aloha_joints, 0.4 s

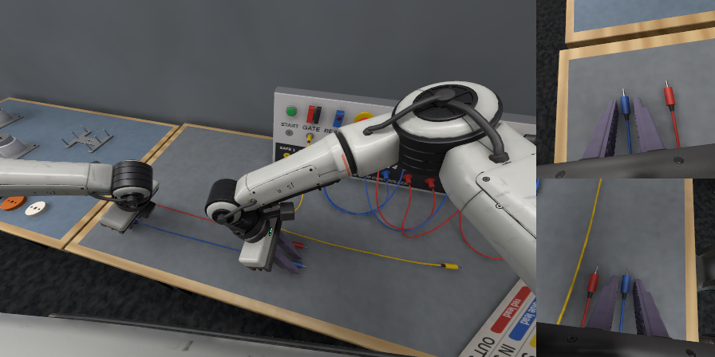R joints 93 -11 -118 92 -77 93 17, 300 -42 17, -8 -54 -84, -99 15 0, 23. L joints 96 63 -124 122 -123 91 -32, 370 420 17, 8 54 -84, 99 -15 0, 24. Torso joints 382. Base. Head 6 49. Camera 147 8 507, 65 7 -76, 10 -99 0
[1.668, 1.093, -2.170, 2.132, -2.149, 1.595, -0.563, 0.18, 1.629, -0.185, -2.051, 1.601, -1.340, 1.629, 0.296, 0.18, 0.382, 0.000, 0.000, 0.000, 0.101, 0.864]

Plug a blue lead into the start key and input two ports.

[1.668, 1.093, -2.170, 2.132, -2.149, 1.596, -0.563, 0.00, 1.627, -0.185, -2.053, 1.600, -1.341, 1.628, 0.295, 0.00, 0.381, 0.000, 0.000, 0.000, 0.101, 0.864]
